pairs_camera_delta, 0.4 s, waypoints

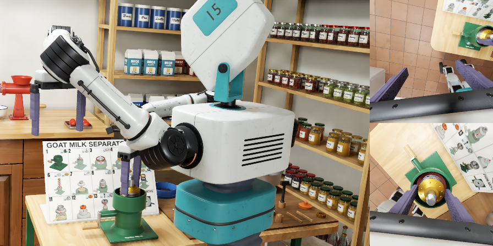R -187 222 1689, -8 98 20, 35 -16 92, 73. L -361 17 1402, -8 98 20, 72 -8 69, 128. Base. Camera 1530, 8 -98 -20

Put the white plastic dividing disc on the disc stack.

R: position x=+1 y=-15 z=-3 | L: position x=+0 y=+0 z=+0 | base forward=+0 left=+0 turn_left=+0.0
